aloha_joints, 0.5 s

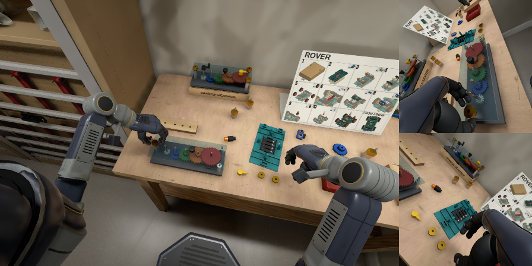R joints -24 3 38 125 16 -94 -24, 399 -219 144, 0 0 -100, 97 26 0, 36, tips 15 21 124, 24 72 126, 6 72 125, -10 40 66, -21 39 59. L joints 70 33 -63 92 63 -90 -63, 436 258 88, 0 1 -100, -43 90 1, 29, tips 15 -25 124, 24 -69 125, 7 -69 125, -10 -40 66, -21 -39 60. Torso joints 655. Base. Head 12 55. Camera 103 16 685, 56 12 -82, 21 -98 0
[1.226, 0.571, -1.096, 1.605, 1.105, -1.567, -1.097, 0.31, 0.015, -0.025, 0.124, 0.024, -0.069, 0.125, 0.007, -0.069, 0.125, -0.010, -0.040, 0.066, -0.021, -0.039, 0.060, -0.414, 0.047, 0.671, 2.183, 0.275, -1.643, -0.426, 0.38, 0.015, 0.021, 0.124, 0.024, 0.072, 0.126, 0.006, 0.072, 0.125, -0.010, 0.040, 0.066, -0.021, 0.039, 0.059, 0.655, 0.000, 0.000, 0.000, 0.209, 0.961]

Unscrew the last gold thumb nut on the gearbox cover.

[1.075, 0.725, -1.088, 1.399, 1.293, -1.699, -1.452, 0.31, 0.015, -0.025, 0.124, 0.024, -0.068, 0.125, 0.006, -0.068, 0.125, -0.010, -0.040, 0.066, -0.021, -0.039, 0.060, -0.414, 0.045, 0.671, 2.186, 0.276, -1.643, -0.425, 0.37, 0.015, 0.021, 0.124, 0.024, 0.072, 0.125, 0.006, 0.072, 0.125, -0.010, 0.040, 0.066, -0.021, 0.039, 0.059, 0.655, 0.000, 0.000, 0.000, 0.208, 0.959]
